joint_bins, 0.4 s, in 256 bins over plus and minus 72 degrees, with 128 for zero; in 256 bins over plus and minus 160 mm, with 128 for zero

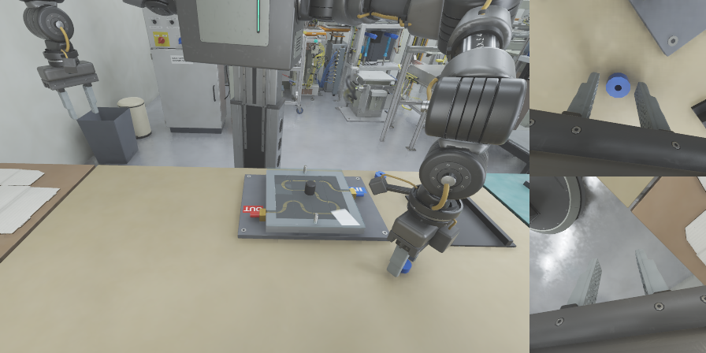R joints 115 51 -125 130 -69 3 -86, 405 -340 994, 0 0 -100, 94 -33 0, 45. L joints 88 48 -114 67 -66 8 -16, 562 494 871, 0 0 -100, -79 61 0, 46. Torso joints 781. Base. Camera 924 325 1265, -79 -22 -57, -28 96 2

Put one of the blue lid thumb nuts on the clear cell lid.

128 128 128 128 128 128 128 104 127 128 128 127 128 128 127 38 128 128 128 128
